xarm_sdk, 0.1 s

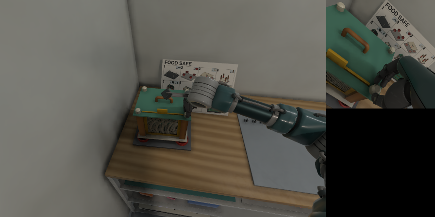R 555 -144 241, 0 0 -100, 99 -14 0, 18, tips 15 31 125, 24 63 126, 6 64 125, -10 40 63, -21 39 57. Base. Head -5 46. Camera 134 -11 715, 69 -5 -72, -8 -100 0
arm.set_servo_cartesian([555.0, -144.3, 241.4, -179.9, 0.1, 82.2])
arm.set_gripper_position(159)
arm.move_thumb(15.1, 30.5, 124.5)
arm.move_index(23.9, 63.3, 126.0)
arm.move_middle(6.0, 63.7, 124.9)
arm.move_ring(-9.8, 40.2, 62.9)
arm.move_little(-21.2, 39.4, 56.9)
base.move(0.0, 0.0, 0.0)
head.move(-4.5, 46.2)

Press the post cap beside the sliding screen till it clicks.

arm.set_servo_cartesian([554.9, -144.2, 241.7, -179.9, 0.0, 82.2])
arm.set_gripper_position(310)
arm.move_thumb(15.1, 21.5, 124.5)
arm.move_index(23.9, 72.2, 125.0)
arm.move_middle(6.0, 71.5, 124.9)
arm.move_ring(-9.8, 40.2, 64.9)
arm.move_little(-21.2, 39.4, 58.9)
base.move(0.2, -0.1, 0.0)
